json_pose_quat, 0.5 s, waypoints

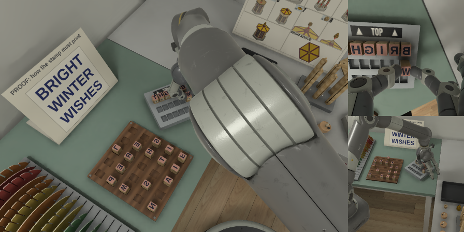R 687 -52 50, 0 -7 -100, -9 -99 7, 13, tips 0 -19 175, 30 95 176, 0 16 177, -30 95 176. Camera 310 263 749, 40 -28 -87, -51 -86 5
{"arm": {"position": [0.687, -0.052, 0.050], "rotation": [0.037, 0.998, -0.044, 0.000], "gripper": 0.013, "thumb": [0.000, -0.019, 0.175], "index": [0.030, 0.095, 0.176], "middle": [0.000, 0.016, 0.177], "ring": [-0.030, 0.095, 0.176]}}

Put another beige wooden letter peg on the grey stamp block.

{"arm": {"position": [0.687, -0.052, 0.048], "gripper": 0.022, "thumb": [0.000, -0.024, 0.175], "index": [0.030, 0.107, 0.170], "middle": [0.000, 0.022, 0.177], "ring": [-0.030, 0.107, 0.170]}}
